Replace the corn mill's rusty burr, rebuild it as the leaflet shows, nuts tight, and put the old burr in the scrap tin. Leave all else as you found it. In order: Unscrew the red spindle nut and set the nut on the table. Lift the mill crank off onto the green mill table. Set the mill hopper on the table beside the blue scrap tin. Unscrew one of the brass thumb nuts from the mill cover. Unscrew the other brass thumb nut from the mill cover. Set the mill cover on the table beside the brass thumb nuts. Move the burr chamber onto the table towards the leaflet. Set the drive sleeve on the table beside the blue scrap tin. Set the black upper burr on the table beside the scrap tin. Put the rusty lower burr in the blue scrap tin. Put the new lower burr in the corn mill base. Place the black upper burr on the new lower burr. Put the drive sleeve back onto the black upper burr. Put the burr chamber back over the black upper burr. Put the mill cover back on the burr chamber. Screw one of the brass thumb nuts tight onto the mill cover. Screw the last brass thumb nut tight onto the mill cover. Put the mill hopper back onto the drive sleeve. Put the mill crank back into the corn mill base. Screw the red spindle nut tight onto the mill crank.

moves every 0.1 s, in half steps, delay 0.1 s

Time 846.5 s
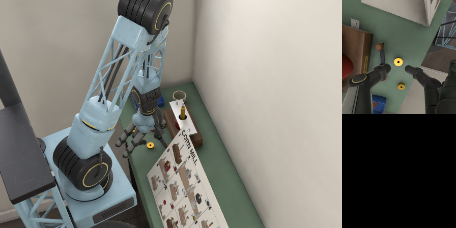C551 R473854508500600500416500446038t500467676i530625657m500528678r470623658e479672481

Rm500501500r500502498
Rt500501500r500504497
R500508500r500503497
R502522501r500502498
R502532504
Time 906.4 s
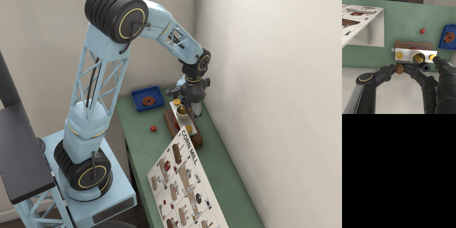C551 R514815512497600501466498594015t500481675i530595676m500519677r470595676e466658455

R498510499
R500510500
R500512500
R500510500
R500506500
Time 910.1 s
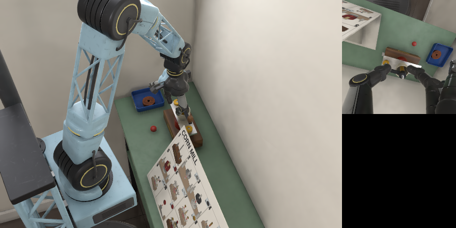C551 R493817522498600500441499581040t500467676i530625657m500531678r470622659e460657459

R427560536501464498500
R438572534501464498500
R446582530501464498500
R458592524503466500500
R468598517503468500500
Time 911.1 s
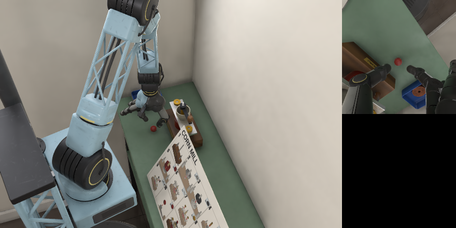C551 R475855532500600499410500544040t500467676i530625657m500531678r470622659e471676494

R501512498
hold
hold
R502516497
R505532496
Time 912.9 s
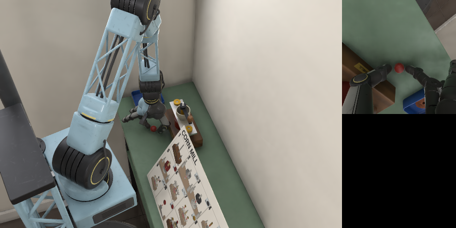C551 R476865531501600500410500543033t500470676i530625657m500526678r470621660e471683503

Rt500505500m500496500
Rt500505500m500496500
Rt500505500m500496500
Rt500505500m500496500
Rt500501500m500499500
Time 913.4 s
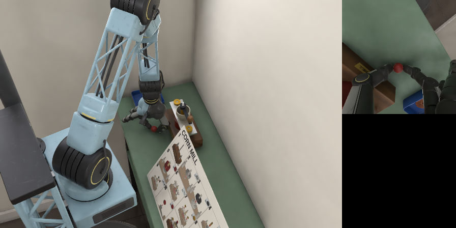C551 R476865531501600500410501543024t500473676i530625657m500520678r470621660e471683503

Rt500504498i500497502m500495498r500502498
Rt500508497i500493506m500490496r500499501
Rt500510497i500493506m500488495r500495504
Ri500492506r500493506
Ri500492506r500492506
Ri500492506r500493505
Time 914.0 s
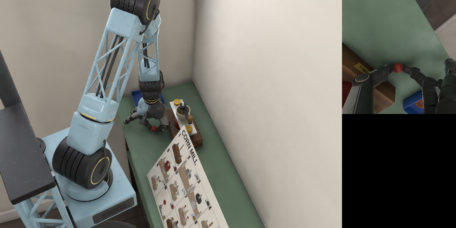C551 R476865531501600500410501543022t500474675i530616664m500519677r470615665e471683503

Ri500492505r500496503
R500500500i500492505
R500480500i500492505
R500456500499498502500i500492505
R501426498e497448433
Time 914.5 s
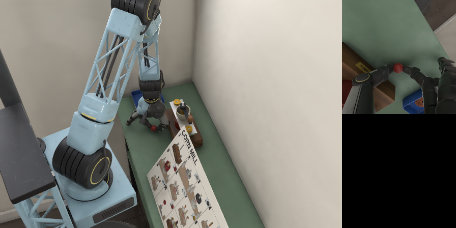C551 R476862531500600500410500543021t500474676i530604672m500519677r470608670e471682502

R507410497500498500500e492440415
R511400498500496500500e493438404
R518396498500494500500e494444399
R528398498499494502500e492450403
R537402497499496502500
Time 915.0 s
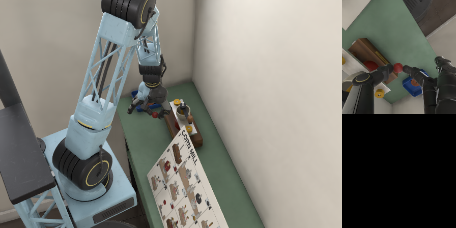C551 R478838531501600500408501539021t500474676i530599675m500519677r470609670e469668481

R550408496499496502500
R561414495500494500500
R575428495
R582442495499496502500
R583466498
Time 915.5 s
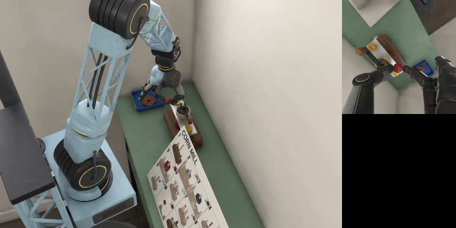C551 R495816530500600500406500535021t500474676i530599675m500519677r470609670e467659459

R574486500500498500500
R547508500
R523520499
R507518500
hold
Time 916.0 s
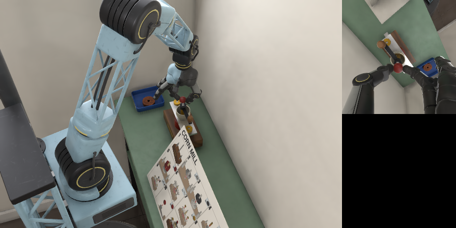C551 R506816530499600500406499534021t500474676i530599675m500519677r470609670e472661459

hold
hold
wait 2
R502502501
R502506501500500497500
R502510501
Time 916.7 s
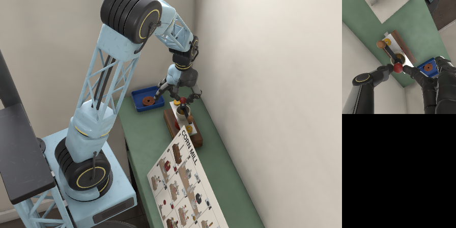C551 R506817530500600500406500534021t500474676i530599675m500519677r470609670e473662460

R500510500
R500510500
R500510500
R500508500
R501506498
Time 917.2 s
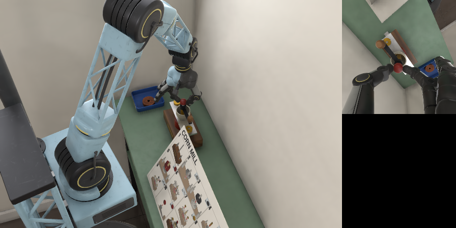C551 R506820530501600500406501534021t500474676i530599675m500519677r470609670e474663462

R501502498
hold
hold
R500502500502524501500
R500502500502548501500
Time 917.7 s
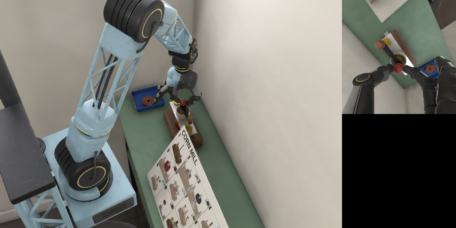C551 R506820530501600500408501539022t500475675i530599675m500520677r470609670e474663462

R500502500502560501500
R500502500499554502500t500506498m500491497r500499500
R497502500499520502500t500502499m500497499r500499500
R493502503500484500500t500499500m500501500r500501500
R485502504500464500500
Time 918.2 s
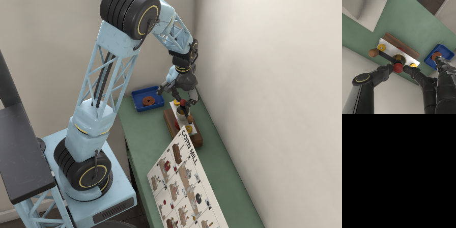C551 R506820530500600500424500565023t500474676i530599675m500520677r470607670e472662464

R478500506500458500500m500501500
R476500510499458502500t500501499m500502500
R469500509499460502500t500502499m500504500
R455502497500474500500t500502498i500508495m500508500r500505497
R439504488t500502498i500515491m500511501r500510492
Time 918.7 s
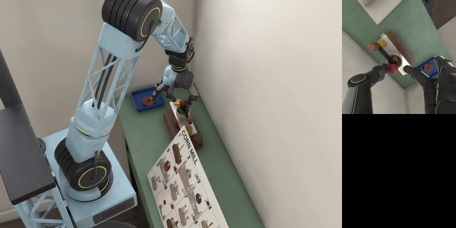C551 R501820530501600500407501536044t500457677i530601674m500524677r470610669e472662462

R433504494t500503498i500519487m500513501r500512491
R442502515500496503500t500504498i500514490m500513501r500510492
R471500536t500501498i500511491m500511500r500506494
R499500542t500498500r500503497
R528500540i500504496m500503500r500503497
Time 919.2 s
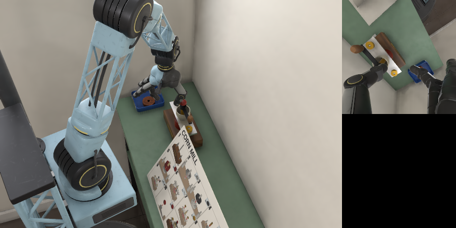C551 R490820534500600500406500534060t500459675i530622659m500542678r470621661e469661464

R548502532t500496501i500502498r500503497
R559502513t500493501
R555504488t500489502i500501499r500503497
R530502462t500487502r500503497
R502502450t500489502
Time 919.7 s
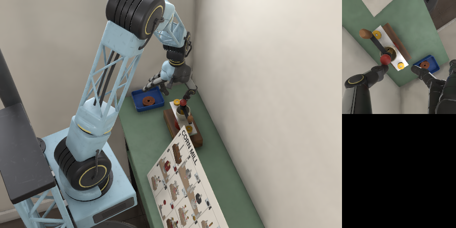C551 R501821537500600500406500533061t500458675i530624657m500542678r470620662e475664466

R468500455t500494501r500503497
R450500466t500498500r500503497
R443500486t500502500r500506494
R448500507t500507500
R472500532500500500500t500510499
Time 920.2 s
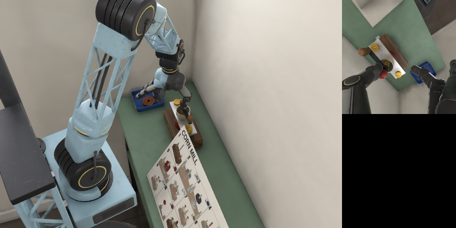C551 R491821529500600500406500535074t500445677i530624657m500542678r470618663e469661462

R498500548t500511499
R531500549t500508499
R554500542t500502500
R561502515
R554502490t500492501
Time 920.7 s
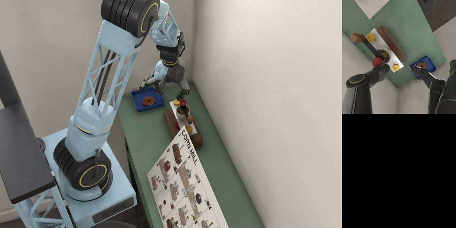C551 R497821539500600500406500534054t500466674i530624657m500542678r470619662e474664467

R530502465t500488502
R504502451t500487502
R469502448t500490501
R448502460
R442502485t500502500
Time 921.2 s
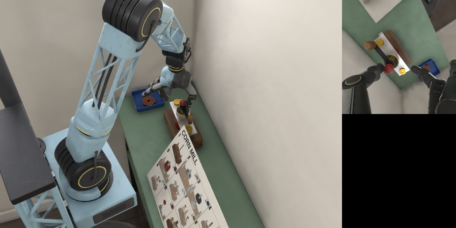C551 R498821530500600500406500534072t500447676i530624657m500542678r470619662e473662463

R449502510t500507500e475494511
R472500532t500509500
R498500548t500510499
R530500551t500509499
R554500544
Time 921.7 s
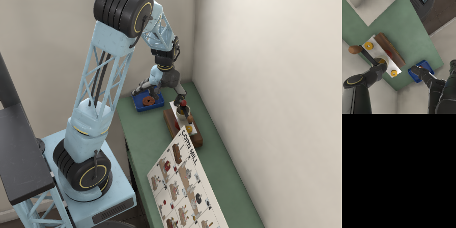C551 R491821536500600500407500536058t500461675i530624657m500542678r470619662e470662466

R561502515
R554502487t500492502
R530502465t500489502
R507502453t500487502
R494502461t500490501
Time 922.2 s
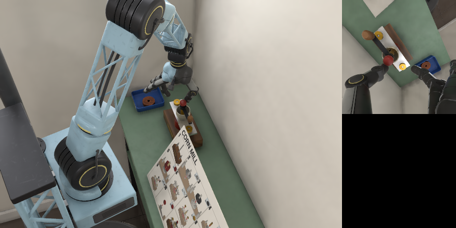C551 R502821536500600500406500533062t500457676i530624657m500542678r470619662e474664466

R492502480
hold
Rt500502500
Rt500503500
Rt500504500
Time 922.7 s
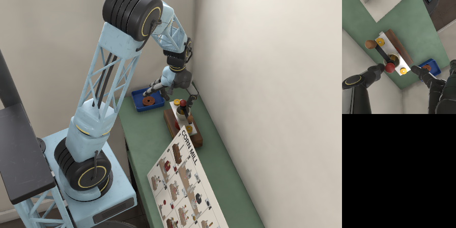C551 R501821532500600500406500534069t500450676i530624657m500542678r470619662e473663463

R485502494t500505500
R460502481t500506500
R442502481t500507500
R438500497t500511499
R458500524t500512499
R488500541t500509499
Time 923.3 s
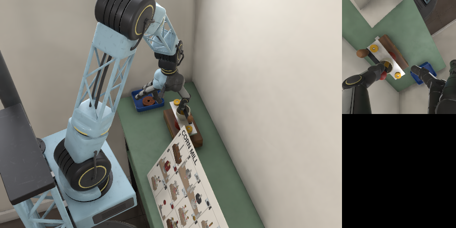C551 R492822529500600500406500535067t500452676i530624657m500542678r470619662e469661462

R519500546t500501500
R544500542t500497500
R557500527
R560502502t500491501
R543502475t500489501
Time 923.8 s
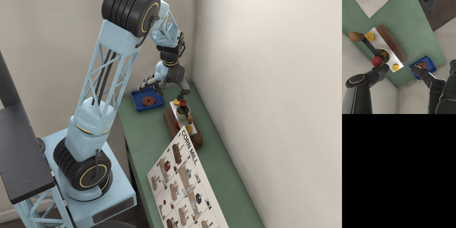C551 R497821539500600500406500534057t500462675i530624657m500542678r470619662e475665468

R513500455t500490501
R481500451t500493501
R453500456t500497500
R441500472t500502500
R440498494t500507500
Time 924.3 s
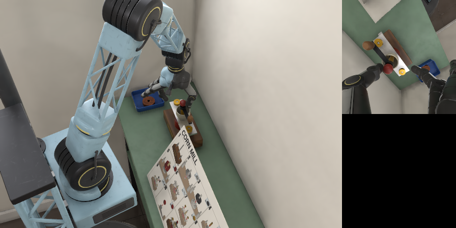C551 R498822530500600500406500534074t500445676i530624657m500542678r470619662e472662463

R458500521t500510500
R485500541t500511499
R520500547t500509499
R547500544
R560500526
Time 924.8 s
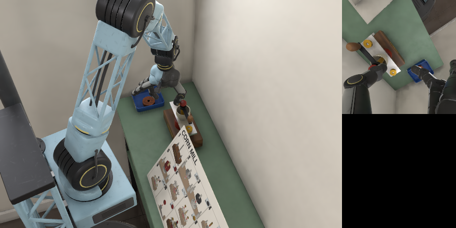C551 R491822535500600500406500534061t500459675i530624657m500542678r470619662e470662466

R560502502t500495501
R542502476t500492501
R512500457t500490501
R500500453t500502501m500496500
R506502465t500500501m500493500
